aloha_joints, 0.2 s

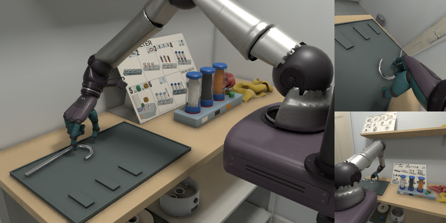R joints 2 63 17 69 27 56 -112, 596 184 36, 0 0 -100, -20 98 0, 44, tips 15 7 121, 15 89 124, 6 44 74, -10 40 66, -21 39 60. Torso joints 754. Base. Camera -124 648 484, 60 -70 -39, -76 -65 0
[0.030, 1.105, 0.289, 1.196, 0.471, 0.970, -1.954, 0.46, 0.015, 0.007, 0.121, 0.015, 0.089, 0.124, 0.006, 0.044, 0.074, -0.010, 0.040, 0.066, -0.021, 0.039, 0.060, 0.754, 0.000, 0.000, 0.000]

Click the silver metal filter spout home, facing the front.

[0.033, 1.121, 0.290, 1.192, 0.469, 0.962, -1.962, 0.31, 0.016, 0.017, 0.107, 0.016, 0.077, 0.108, 0.007, 0.043, 0.075, -0.010, 0.040, 0.066, -0.021, 0.039, 0.060, 0.754, 0.000, 0.000, 0.000]
